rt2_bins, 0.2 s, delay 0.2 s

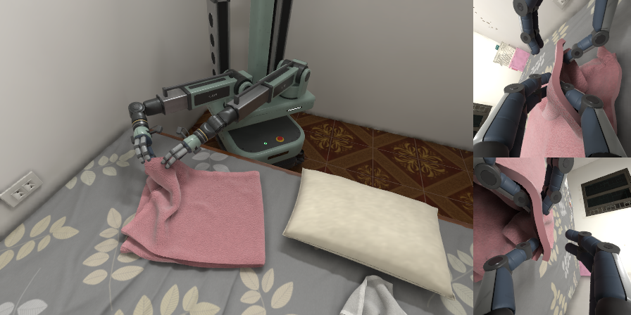R 400 -674 126, 96 -2 -28, 27 -25 93, 40, tips 0 -29 146, 12 28 147, -12 28 147. L 425 -613 115, 32 -91 -25, -52 5 -85, 0, tips 0 10 147, 12 -7 148, -12 -6 148. Camera 1068 -612 775, -63 28 -73, 39 92 1

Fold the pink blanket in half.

0 130 128 126 131 144 126 165 128 127 128 128 129 128 128 129 128 128 128 128 128 128 128 255 128 128 128 128 128 128 128 128 128
